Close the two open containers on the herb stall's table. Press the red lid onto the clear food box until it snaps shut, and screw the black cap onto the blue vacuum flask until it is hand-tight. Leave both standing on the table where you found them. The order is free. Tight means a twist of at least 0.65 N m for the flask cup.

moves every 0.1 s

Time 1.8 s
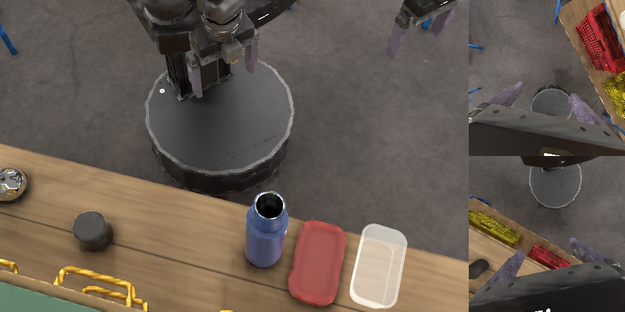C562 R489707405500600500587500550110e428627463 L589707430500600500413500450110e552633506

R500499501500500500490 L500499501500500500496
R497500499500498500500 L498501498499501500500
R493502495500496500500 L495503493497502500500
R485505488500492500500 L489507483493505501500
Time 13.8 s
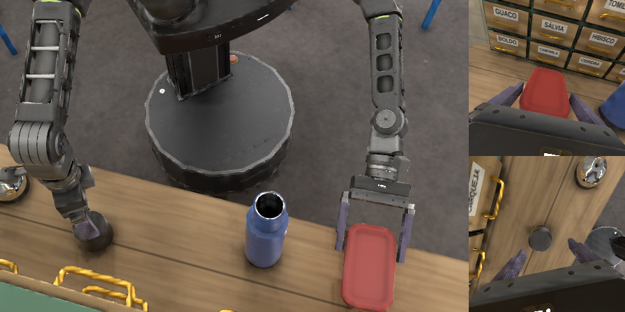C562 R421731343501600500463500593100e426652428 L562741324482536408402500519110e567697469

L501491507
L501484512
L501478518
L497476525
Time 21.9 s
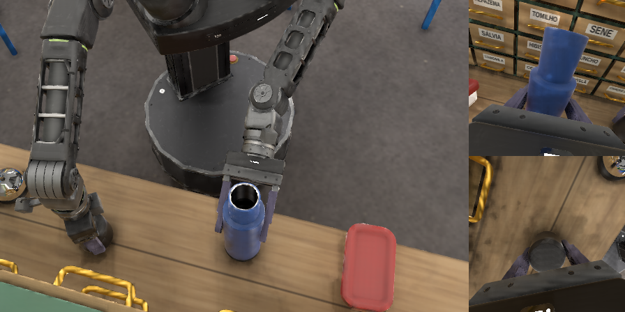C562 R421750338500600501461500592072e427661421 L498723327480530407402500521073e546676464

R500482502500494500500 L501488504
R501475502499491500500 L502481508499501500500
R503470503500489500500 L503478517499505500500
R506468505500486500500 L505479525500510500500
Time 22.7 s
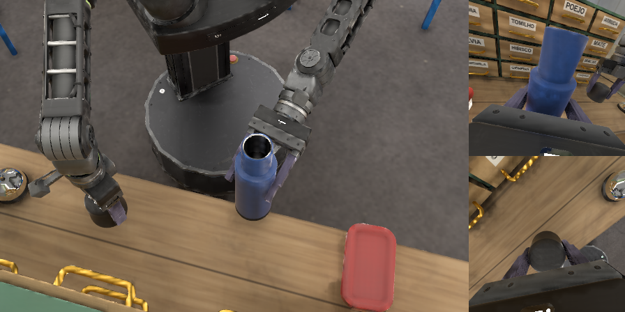C562 R434730347500600500424500564072e428649430 L501713349448530420416500554073e569671477

R545486530501475500500 L507498546499525500500
R546486530501474500500 L508500545499524501500e527514518
R547486530500474499500 L507506543500522501500e520514514
R547486531500474499500 L507513540500519500500
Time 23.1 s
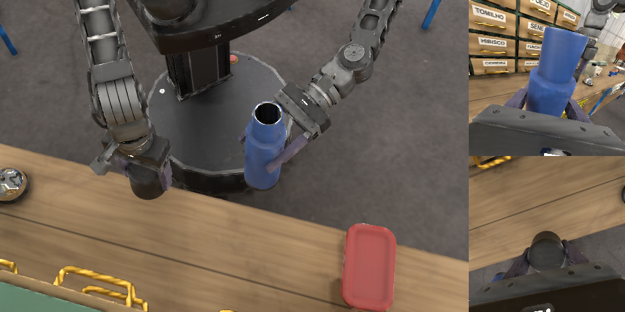C562 R454724360500600499404500529072e430640439 L504715368424530442439500579073e582677486

R546486530501474500500 L507526535500514500500
R547486530501475500500 L507536530500510501500
R546487530500475500500 L507542527500507501500
R546488530500475499500 L506544526500505500500
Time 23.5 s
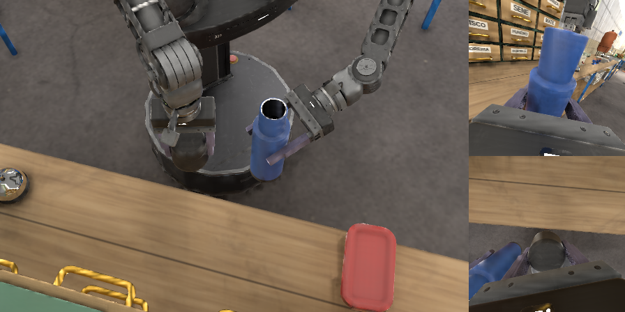C562 R475718373500600499400500490072e432635445 L507732381417529453450500587073e589687490

R545490529499476499500 L506545525500504499500
R543493527498478499500 L506545525500504500500
R542496526497480499500 L505541523500504500500
R542499526496482498500 L504534519501504500500
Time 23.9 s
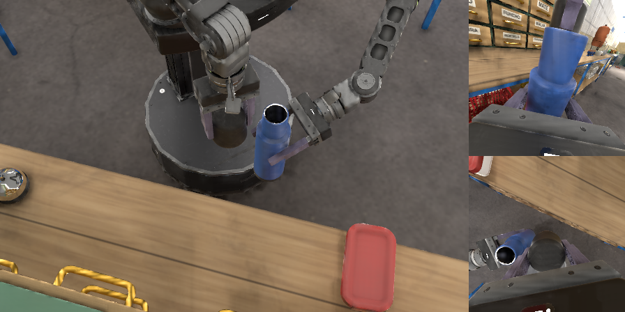C562 R494716385501600496409500458072e435633448 L509751391414529458456500590073e593699494

R541500525496482497500 L503524514
R540500525496482497500 L502514509500501500500
R536501523496484498500 L501506504
R531501519496487498500
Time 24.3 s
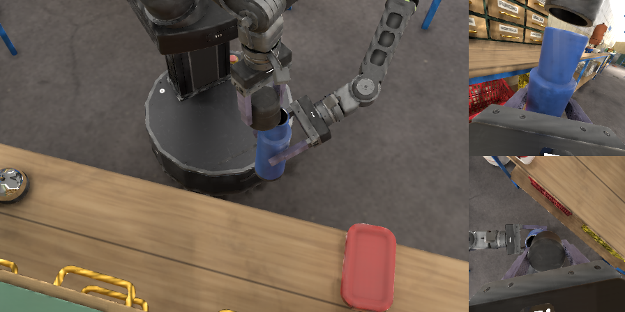C562 R511717395506599491423499436072e438632449 L510757394414529459457500590073e594704495

R522500514497491498500
R513499509499494499500
hold
R501499501
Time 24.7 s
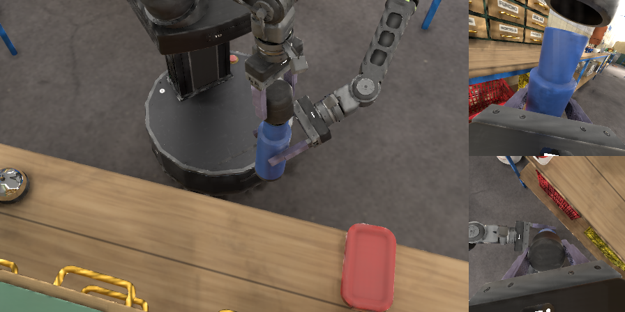C562 R516717398508599490428499431072e440632449 L510757394414530459457500590073e594704495

hold
R499499501
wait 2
R498500501 L499499501
L499499500
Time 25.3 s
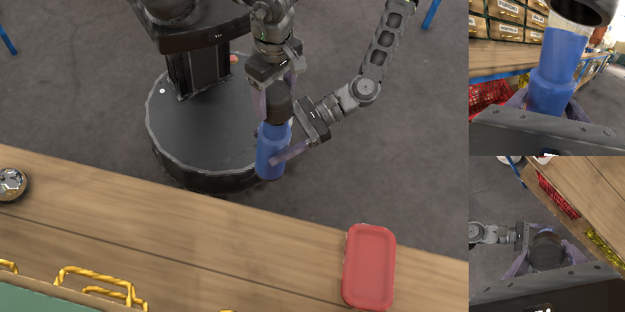C562 R516717398508599490428499431072e440632449 L510757394414530459457500590073e594704495

hold
hold
hold
R500504500
R500508500
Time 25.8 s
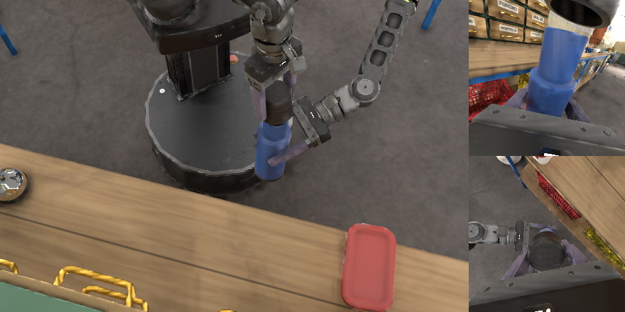C562 R516718398508599490428499431072e440632448 L510757393414530459457500590073e594704495

R500510500
R500510500
R501507499
R502503499500500500500 L499499501
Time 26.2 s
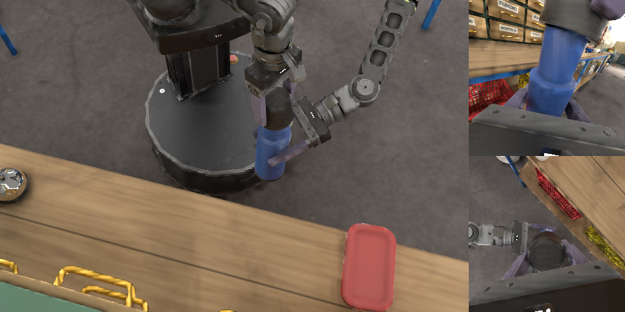C562 R516722397508599490428499431072e441633447 L510757393414530459457500590073e594704495

R501503499502500502500
R500504500504500503500
R500506500505500504500
R500508501506500505500
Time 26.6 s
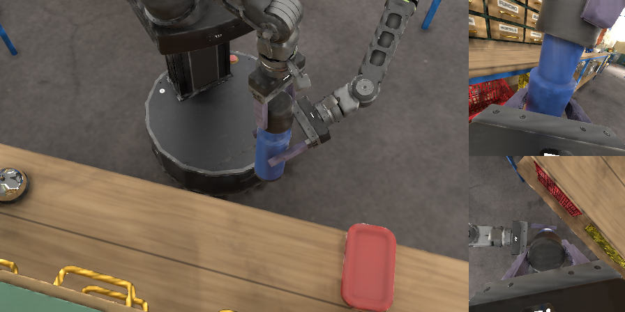C562 R517725396504600495428499431072e444636443 L510757393414530459457500590073e594704495

R500512501505500504500
R499516501503500503500
R499518501
R499517501
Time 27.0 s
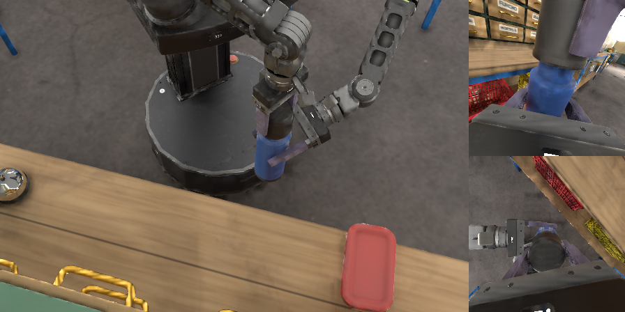C562 R517732396499600500428499431072e448639439 L510757393414530459457500590073e594704495

R499512501
R500506501
R500502501
hold
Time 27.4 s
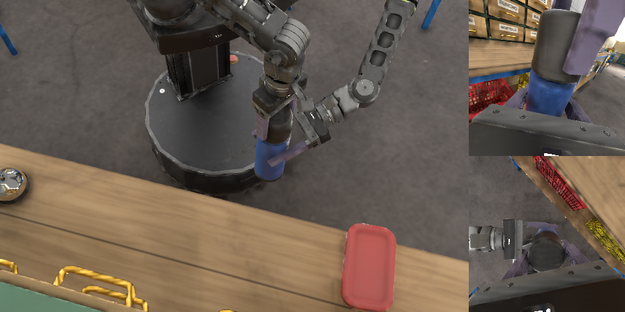C562 R517735397499600500428500431072e448640438 L510758393414530459457500590073e594704495

hold
R499501501499513500492 L500497501500499500492
R499501501499528500500 L500497500500497500500
R499501501499541500500 L500497500500495500500
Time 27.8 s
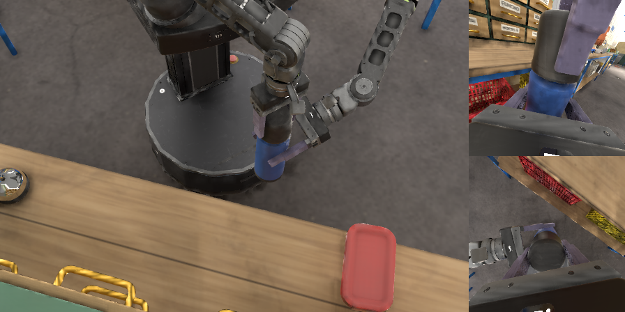C562 R517735397499600500411499454072e449639438 L510758393415530457455500589073e594704496

R500501501499550500500 L501497500500494500500
R500501501499554500500 L501497500500493500500
R500501501499554500500 L501497500500493500500
R500501501499554500500 L501497500500494500500
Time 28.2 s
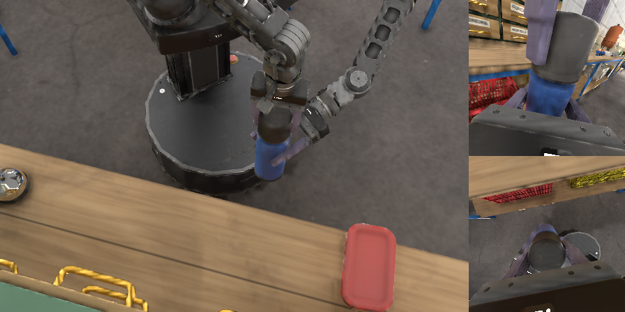C562 R517735397499600501405499532072e451638441 L511757393420530448446500584073e596704499

R500501501499554500500 L501497500500494500500
R499502501499554500500 L501498500500494500500
R499502501499554501500 L501498500500494500500
R500502501499554501500 L501498499500493500500
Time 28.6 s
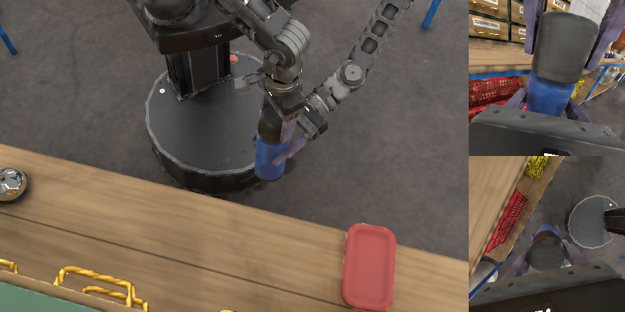C562 R517735397499600500459499591072e453637443 L511757392425530441438500579073e598705502

R500502501499554501500 L501498499500493500500
R499502501499554500500 L501498500500494500500
R499501501499555500500e510497507 L501497500500494499500
R499501501499555500500 L501497500500493500500
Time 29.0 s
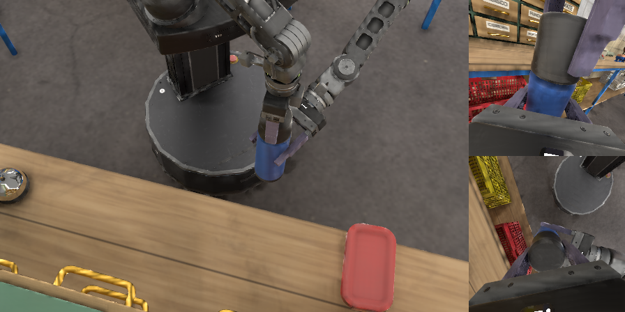C562 R517735396500600500539500592072e456635446 L511757391431530434431500572073e599707504

R499502501499554500500 L501498500500493500500
R499502501500554500500 L501498499500494500500
R499501501500554500500 L500498500500494500500
R499502501500554500500 L501498500500494500500
